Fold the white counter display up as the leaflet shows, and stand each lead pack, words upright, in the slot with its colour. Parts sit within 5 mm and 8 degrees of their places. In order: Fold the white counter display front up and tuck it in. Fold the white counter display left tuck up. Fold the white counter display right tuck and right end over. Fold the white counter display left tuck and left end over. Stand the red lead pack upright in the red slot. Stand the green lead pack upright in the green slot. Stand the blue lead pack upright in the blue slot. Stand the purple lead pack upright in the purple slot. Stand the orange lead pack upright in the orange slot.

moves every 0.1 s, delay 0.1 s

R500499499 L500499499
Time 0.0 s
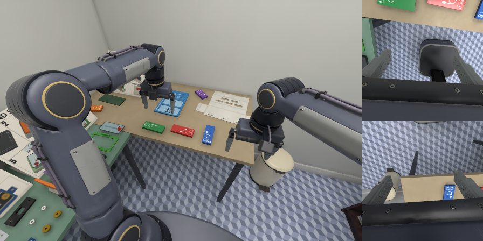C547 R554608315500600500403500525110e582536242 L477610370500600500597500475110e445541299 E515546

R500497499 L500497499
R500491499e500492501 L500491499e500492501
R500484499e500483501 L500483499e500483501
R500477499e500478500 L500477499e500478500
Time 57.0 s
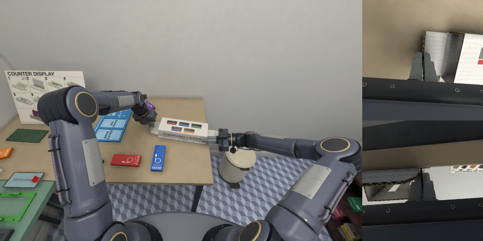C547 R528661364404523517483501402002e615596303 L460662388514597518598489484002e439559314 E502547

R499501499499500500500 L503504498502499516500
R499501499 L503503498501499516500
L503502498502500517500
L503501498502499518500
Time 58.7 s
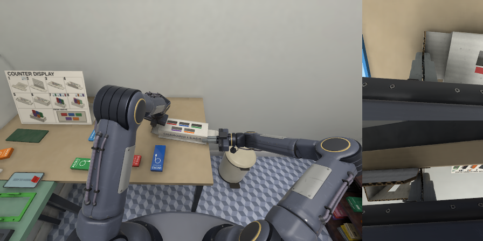C547 R528661364404523517482501402002e615596302 L462660387471592526593533484002e467557311 E502547

L506495497500499508500
L506494497500499509500
L506495497501499509500
L505496498500499507515
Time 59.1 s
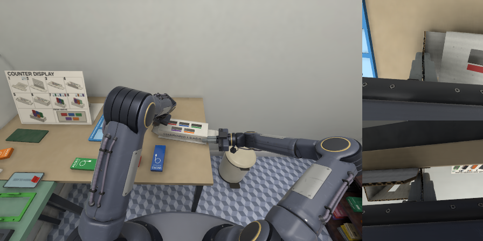C547 R528661364404524517482501402002e614596303 L463657387460587528588545485002e476559309 E502547

L502498499499499499514
L499501499498499491500
L497504498497498488500
L496504499497499488500
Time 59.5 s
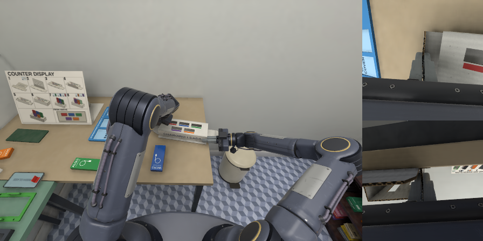C547 R528661364404523517482501402002e614596303 L464657387463589527590542485010e471557310 E502547

L495503499497499487500
L496503499498500488500
L497501499499500491500
L498498498499500493500
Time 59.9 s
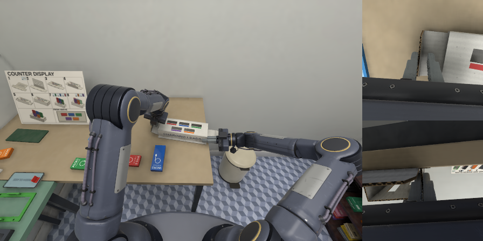C547 R528661364404523517483501402002e614596303 L462658387479595524595525484016e461556311 E502547

L499494497498500493500
L500489497498500492500
L498482496498500489500
L497478495498500488500
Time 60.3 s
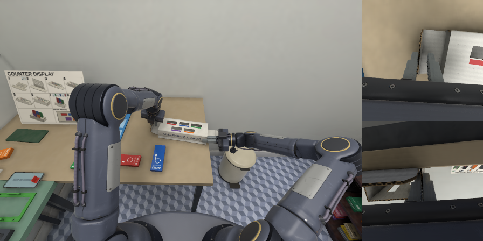C548 R528661364404523517483501402002e614596302 L462655386490597521598514484016e452554310 E502547

L497485496499500492500
hold
hold
hold
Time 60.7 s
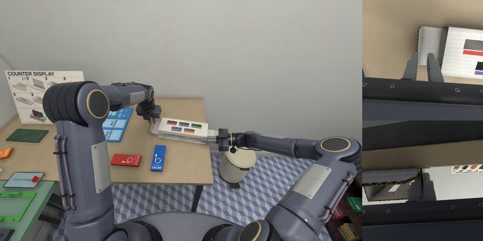C547 R528661364404523517482501402002e614596303 L462650385499598520599504484016e447552308 E502547

hold
hold
L499499500
L498499500
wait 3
L511498498497500494484
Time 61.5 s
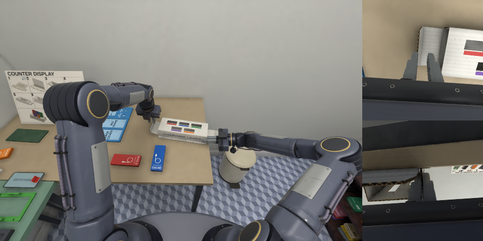C547 R528661364404523517482501402002e614596303 L461650386499598520599504484016e447552308 E502547

L523496498494500488500
L527495499493500485500
L527495498493501485500
L527495498494501485500
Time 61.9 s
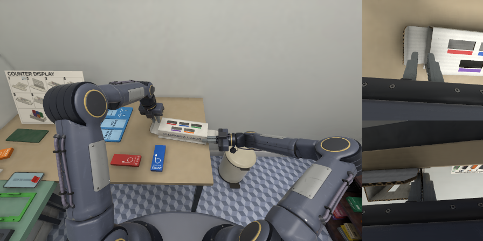C547 R528661364404523517482501402002e614596303 L471649385516598512598486484012e443556311 E502547

L528495498494501486500
L527498497494501487500
L527502495494502489500
L527503494494502490500
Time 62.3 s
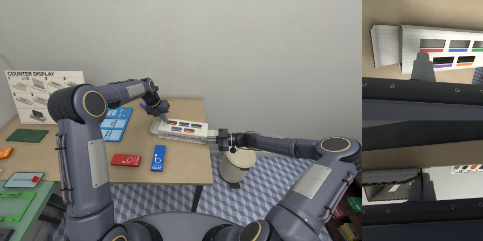C547 R528661364404523517482501402002e614596302 L483648384535593502593465485000e441560315 E502547

L528503494494502490500
L527502494495502490500
L526503494495501490500
L516506496497501494500
